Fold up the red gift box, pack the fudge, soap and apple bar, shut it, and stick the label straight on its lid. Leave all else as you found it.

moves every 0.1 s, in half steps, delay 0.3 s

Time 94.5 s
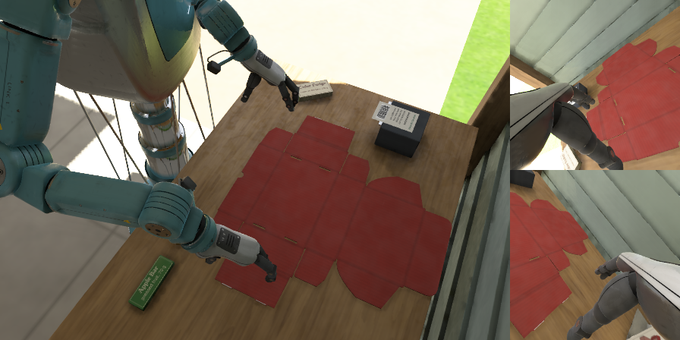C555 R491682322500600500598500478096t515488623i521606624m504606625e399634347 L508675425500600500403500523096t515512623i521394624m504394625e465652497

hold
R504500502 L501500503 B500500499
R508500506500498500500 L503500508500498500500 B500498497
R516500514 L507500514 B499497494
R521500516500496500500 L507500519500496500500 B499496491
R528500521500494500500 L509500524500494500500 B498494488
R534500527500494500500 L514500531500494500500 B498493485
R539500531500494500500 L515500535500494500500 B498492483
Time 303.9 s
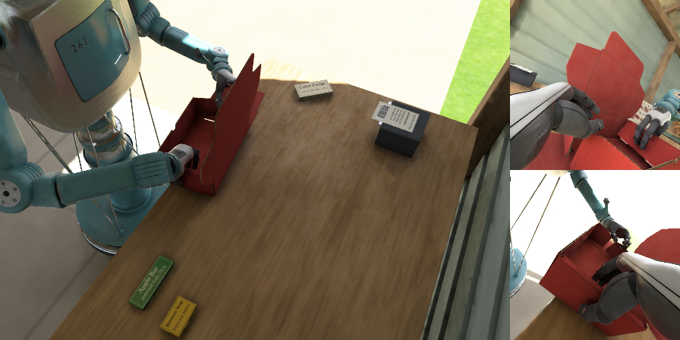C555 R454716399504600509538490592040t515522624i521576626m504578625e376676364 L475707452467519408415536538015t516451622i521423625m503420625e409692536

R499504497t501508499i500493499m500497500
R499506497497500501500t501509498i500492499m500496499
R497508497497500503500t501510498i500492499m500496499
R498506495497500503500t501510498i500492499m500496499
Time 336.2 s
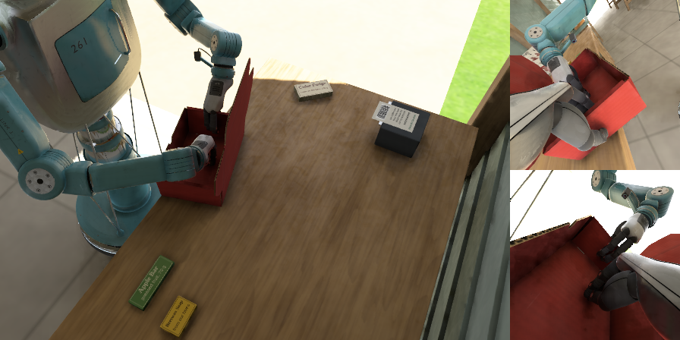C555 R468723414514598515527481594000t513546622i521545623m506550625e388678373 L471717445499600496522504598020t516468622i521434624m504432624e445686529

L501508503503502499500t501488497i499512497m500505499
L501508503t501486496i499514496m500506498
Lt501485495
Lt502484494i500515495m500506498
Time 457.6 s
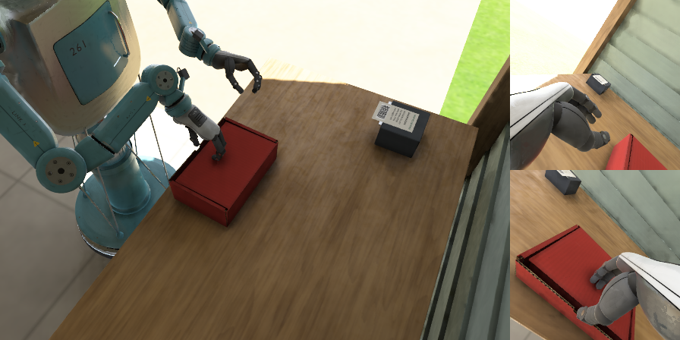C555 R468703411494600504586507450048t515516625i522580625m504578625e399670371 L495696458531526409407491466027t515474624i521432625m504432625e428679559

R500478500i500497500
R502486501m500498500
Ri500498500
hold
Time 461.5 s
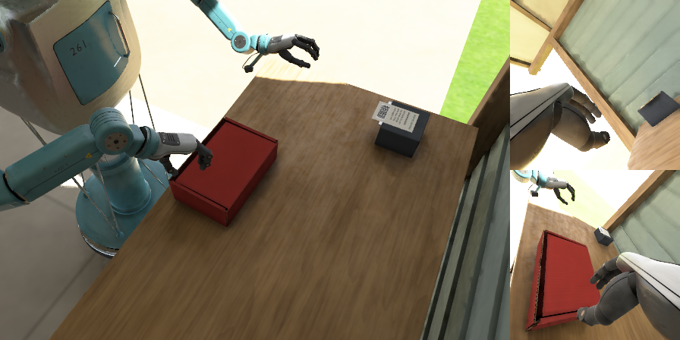C555 R461686383509600503594491532047t515516625i521578625m504578625e371650340 L543701493584546470456589516027t515474624i521432625m504432625e446672557

B533508466
L496498500 B517504482
hold
hold
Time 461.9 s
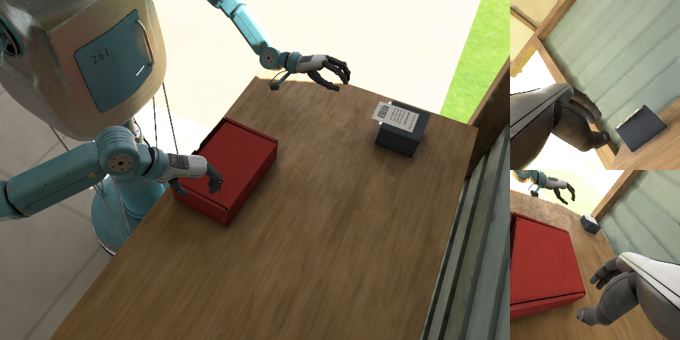C555 R468686367508600502598491520047t515516625i521578625m504578625e373650336 L564702466579547460458588521027t515474624i521432625m504432625e475672542

hold
hold
hold
hold
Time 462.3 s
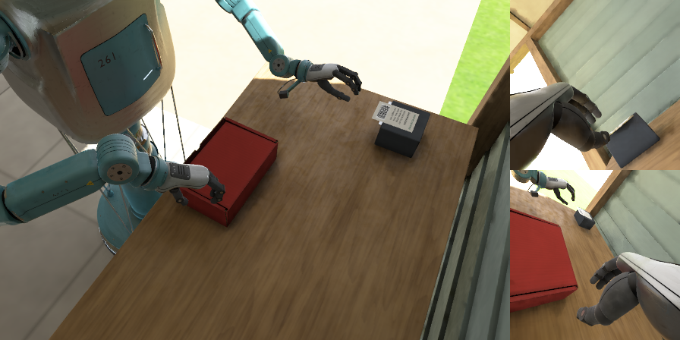C555 R468686363509600501598491517047t515516625i521578625m504578625e373650335 L568701459578547457459588523027t515474624i521432625m504432625e482672538

hold
hold
L526512488
L549524474
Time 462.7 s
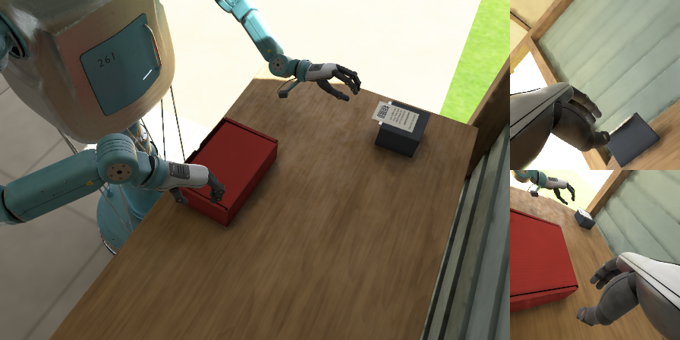C555 R468686363509600501598491517047t515516625i521578625m504578625e373650335 L567701459578547458459588523027t515474624i521432625m504432625e481672538

L554522468
L549514470
L543506474
L540502475
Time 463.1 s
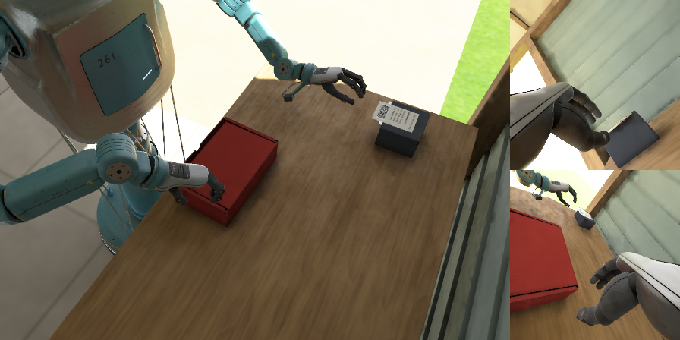C555 R468686363509600501598491517047t515516625i521578625m504578625e373650335 L573704456578546457459589523027t515474624i521432625m504432625e484673532

L536500479
L530500483
L518500490
hold
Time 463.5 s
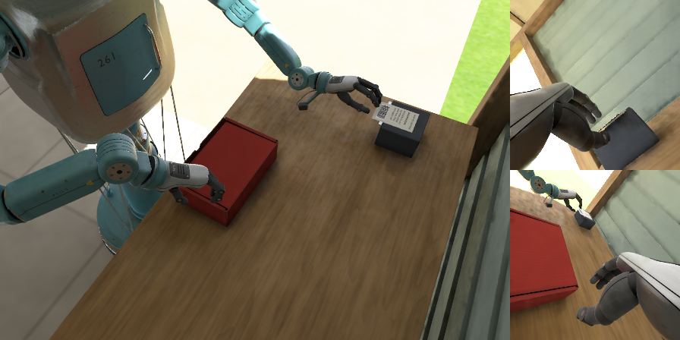C555 R468686363509600501598491517047t515516625i521578625m504578625e373650335 L583706450578546457460589523027t515474624i521432625m504432625e490674521

hold
hold
hold
Lt500498500i500502500m500503500
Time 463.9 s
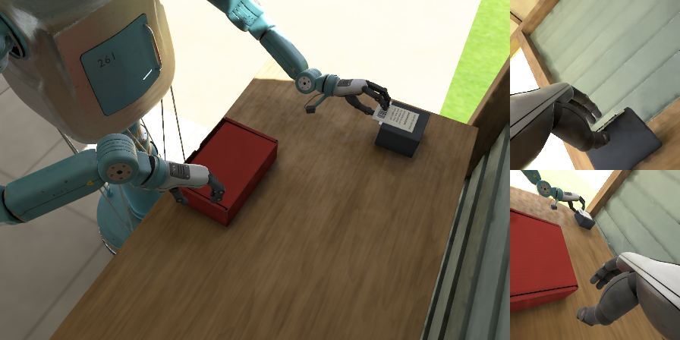C555 R468686363509600501598491517047t515516625i521578625m504578625e373650335 L587706447578547457459588523027t515474624i521432625m504432625e493673516

Lt500496500i500504500m500505500
Lm500505500
Lt500496500i500504500m500505500
Lt500496500i500504500m500505500
Li500504500m500505500
Lt499496500i500504500m500505500
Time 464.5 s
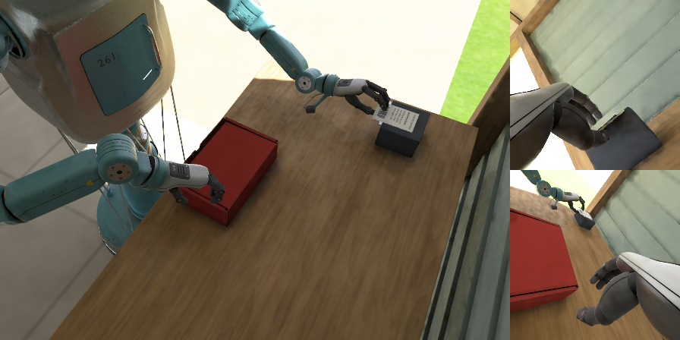C555 R468686363509600501598491517047t515516625i521578625m504578625e373650335 L587706447578547457459588523020t516471624i521435625m504437625e493673516

Lt499496500i500504500m500506500
Lt500496500i500504500m500506500
Lt500496500i500504500m500506500
Lt500496500i500505500
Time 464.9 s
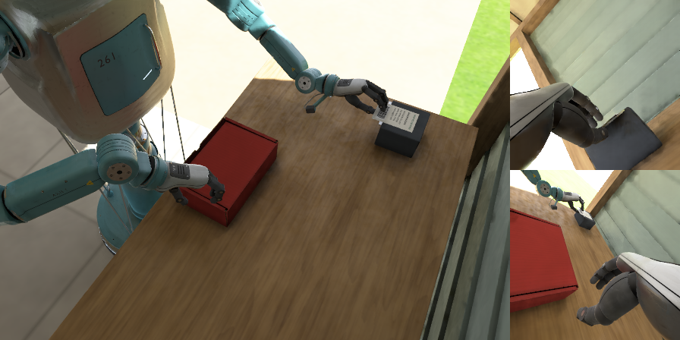C555 R468686363509600501598491517047t515516625i521578625m504578625e373650335 L587706447578547458459588523011t516467624i521440625m504442626e493673516

Lt500499500i500505500m500501499
L502500501t500501500i500505500
Lt500496499i500501499m500504498
Lt501491497i500503498m501505498
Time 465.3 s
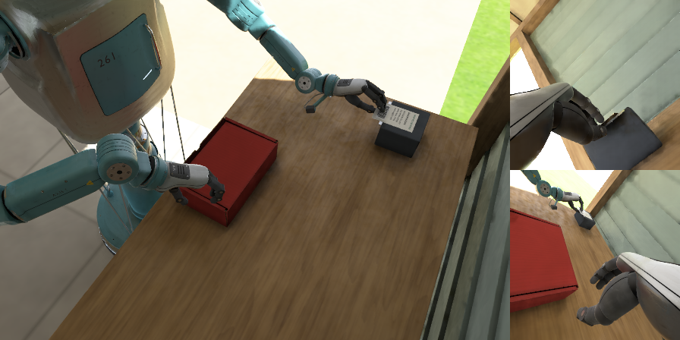C555 R468686363509600501598491517047t515516625i521578625m504578625e373650335 L587706447578547457459588523003t515464625i521444625m504448626e493673516

Lt501485495i500505497m501506498
hold
Lt501488496
L501496498i499505498m500507497
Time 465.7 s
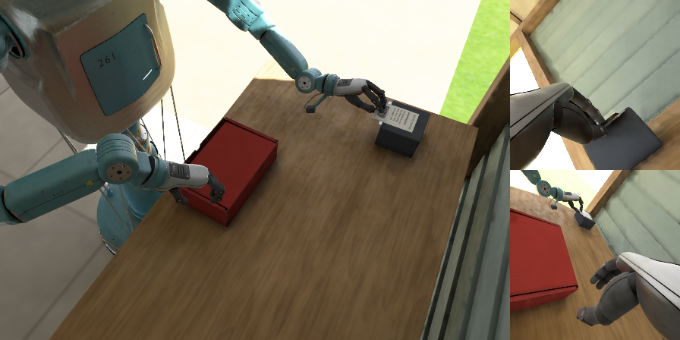C555 R468686363509600501598491517047t515516625i521578625m504578625e373650335 L587706448578547457459588523000t515463624i521448625m504448625e493673516

L501492498
L501490498
L501490498
L501488498
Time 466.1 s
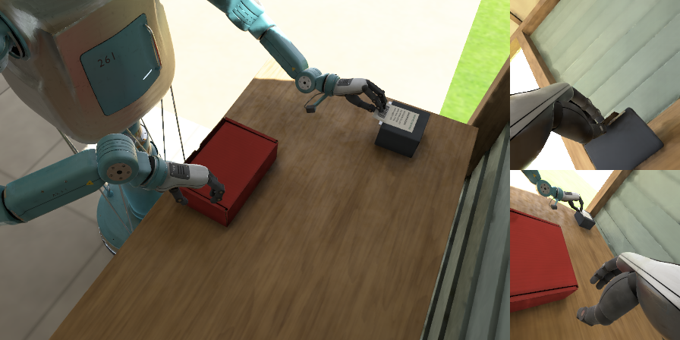C555 R468686363509600501598491517047t515516625i521578625m504578625e373650335 L587705448578547458459589523000t516461624i521448624m504449626e493673516

L503486499
L502486501
L500488500
L500494500
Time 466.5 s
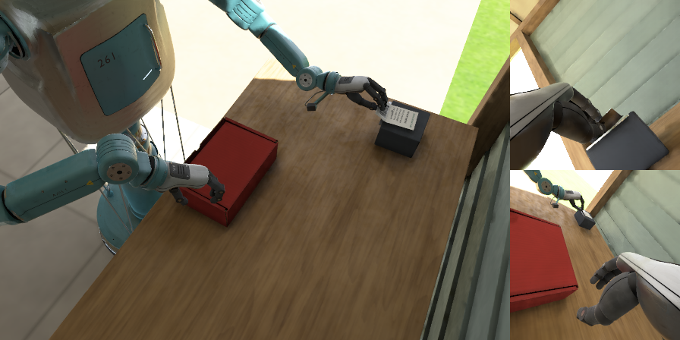C555 R468686363509600501598491517047t515516625i521578625m504578625e373650335 L587703447578547458459588523000t516460624i521448624m504450625e493672517

hold
hold
L500484500498500495500
L498470499497500492500
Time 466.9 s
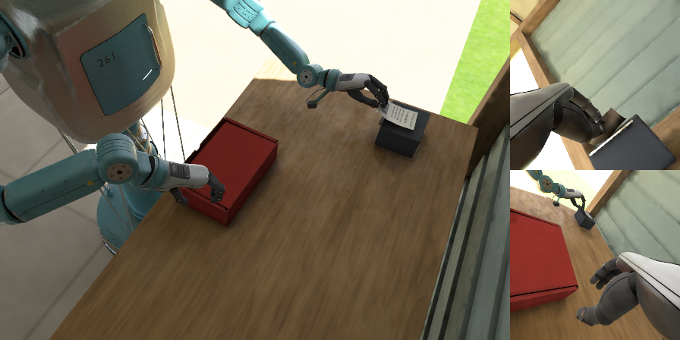C555 R468686363509600501598491517047t515516625i521578625m504578625e373650335 L588701447578547458459588523000t516460624i521448624m504450625e493672519

L497468501495500491500
L497470501495500491500
L496474500495502491500t500490496m500504498
L489476499494502493500
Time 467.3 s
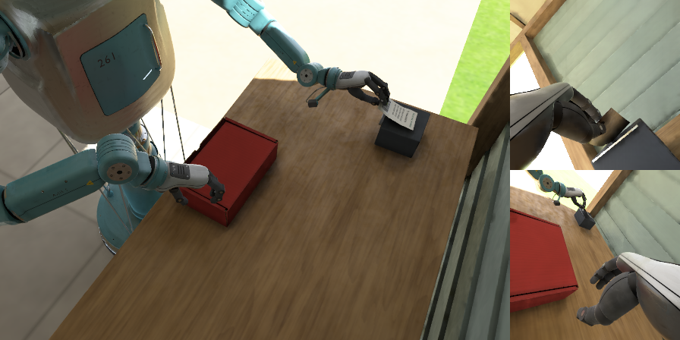C555 R468686363509600501598491517047t515516625i521578625m504578625e373650335 L588697447579544457462590522000t516460624i521448624m504450625e493672519

L480476500494500493500
L476478500495500491500
L471480496495502491500
L469482495496502494500
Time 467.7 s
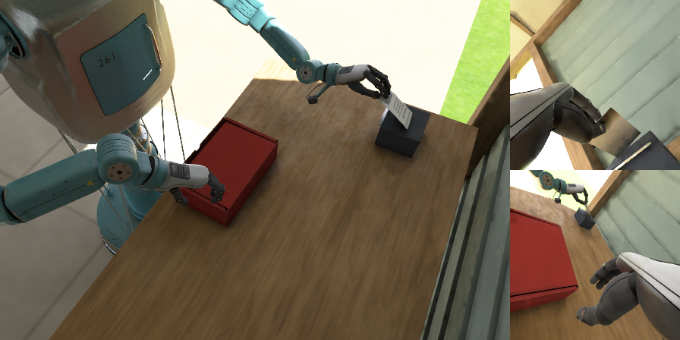C555 R468686363509600501598491517047t515516625i521578625m504578625e373650335 L586691447581537455468593519000t515460623i521448624m504450625e493671521

L479490497497500497500
hold
L500500500
hold
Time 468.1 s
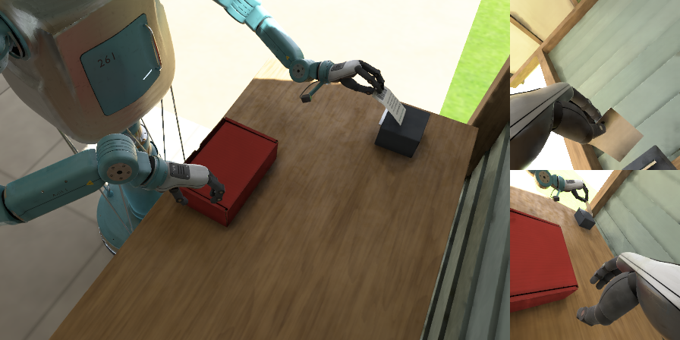C555 R468686363509600501598491517047t515516625i521578625m504578625e373650335 L580686446583531453473595516000t515460623i521448624m504450625e490672525

L494498499501502498500
L468488494503502497500
L438478487506504496500
L426472484507504494500
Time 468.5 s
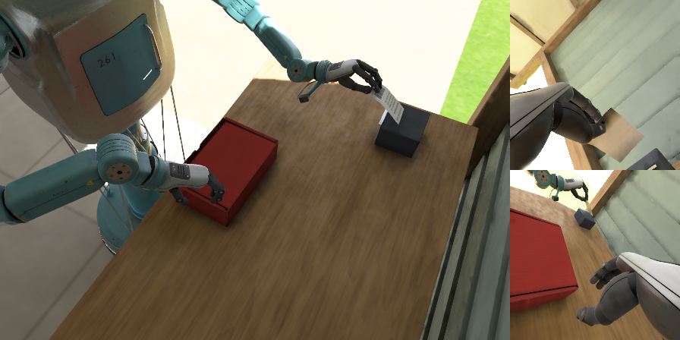C555 R468686363509600501598491517047t515516625i521578625m504578625e373650335 L580686446583531453473595515000t515460623i521448624m504450625e490672525

L424472483507504494500
L427476482505506494500
L427480482504506495500
L427482482504504495500
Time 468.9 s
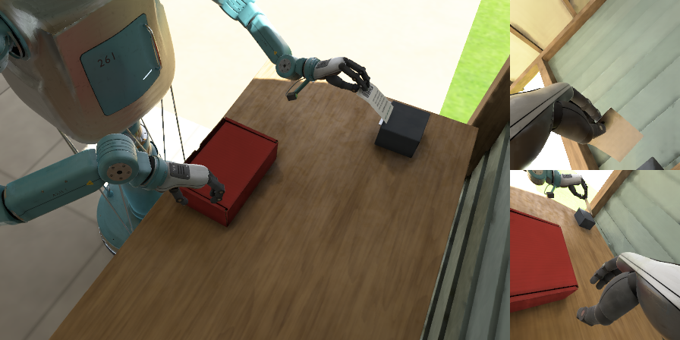C555 R468686363509600501598491517047t515516625i521578625m504578625e373650335 L568682444583530452476595519000t515460623i521448624m504450625e485673531

L426484479504504495500
L426486475504504495500
L428490474
L428494474501502498500
